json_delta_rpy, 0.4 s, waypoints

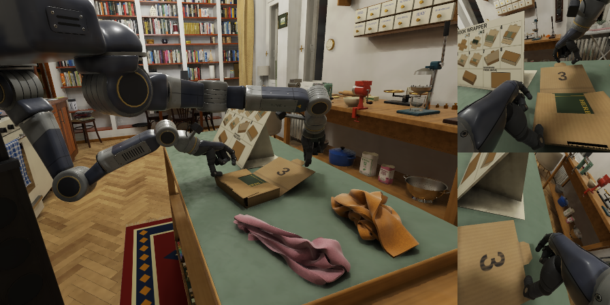R 559 -478 51, -13 -4 -99, 96 24 -14, 37, tips 15 11 113, 15 83 114, 6 43 74, -10 40 66, -21 39 60. L 417 -253 45, 10 -52 -85, -97 15 -20, 40, tips 15 -8 111, 15 -82 115, 7 -44 74, -10 -40 66, -21 -39 59. Base. Camera -268 -640 368, 83 46 -32, 48 -88 -4

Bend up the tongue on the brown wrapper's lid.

{"right": {"position": {"x": -7.4, "y": 6.8, "z": -36.0}, "rotation": {"roll": -0.5, "pitch": 2.7, "yaw": -1.0}, "thumb": {"thumb_x": -0.6, "thumb_y": -0.5, "thumb_z": -0.1}, "index": {"index_x": 0.0, "index_y": 0.0, "index_z": -0.1}, "middle": {"middle_x": 0.0, "middle_y": 0.1, "middle_z": 0.0}, "ring": {"ring_x": 0.3, "ring_y": 0.4, "ring_z": -0.3}, "little": {"little_x": 0.3, "little_y": 0.1, "little_z": 0.3}}, "left": {"position": {"x": -1.3, "y": 1.1, "z": -8.6}, "rotation": {"roll": 0.6, "pitch": -0.3, "yaw": 0.0}, "grip": 0.48, "thumb": {"thumb_x": -3.6, "thumb_y": 6.8, "thumb_z": 1.3}, "index": {"index_x": 0.0, "index_y": 0.8, "index_z": 0.2}, "middle": {"middle_x": -0.5, "middle_y": 0.0, "middle_z": 0.0}, "ring": {"ring_x": -0.1, "ring_y": 0.0, "ring_z": 0.5}, "little": {"little_x": 0.0, "little_y": -0.2, "little_z": -0.1}}}
